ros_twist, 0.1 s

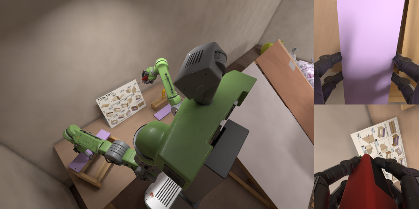R 577 -273 453, 64 -8 -76, -68 38 -62, 19, tips 21 -16 145, 18 19 146, -18 16 145, -18 -16 145. L 557 341 175, 0 1 -100, -97 -26 0, 78, tips 19 49 147, 18 -45 147, -18 -45 147, -18 49 146. Base. Camera -69 385 1158, 42 -53 -74, -76 -65 3

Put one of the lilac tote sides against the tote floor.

right_twist: {linear: {x: 0.000, y: 0.000, z: 0.000}, angular: {x: 0.00, y: 0.00, z: 0.00}}
right_gripper: {position: 0.004}
right_thumb: {thumb_x: 0.000, thumb_y: 0.000, thumb_z: 0.000}
right_index: {index_x: 0.000, index_y: 0.000, index_z: 0.000}
right_middle: {middle_x: 0.000, middle_y: 0.000, middle_z: 0.000}
right_ring: {ring_x: 0.000, ring_y: 0.000, ring_z: 0.000}
left_twist: {linear: {x: 0.001, y: 0.000, z: -0.006}, angular: {x: -0.03, y: -0.05, z: 0.09}}
left_gripper: {position: 0.064}
left_thumb: {thumb_x: 0.000, thumb_y: 0.000, thumb_z: 0.000}
left_index: {index_x: 0.000, index_y: 0.000, index_z: 0.000}
left_middle: {middle_x: 0.000, middle_y: 0.000, middle_z: 0.000}
left_ring: {ring_x: 0.000, ring_y: 0.000, ring_z: 0.000}
cmd_vel: {linear: {x: 0.000, y: 0.000}, angular: {z: 0.00}}
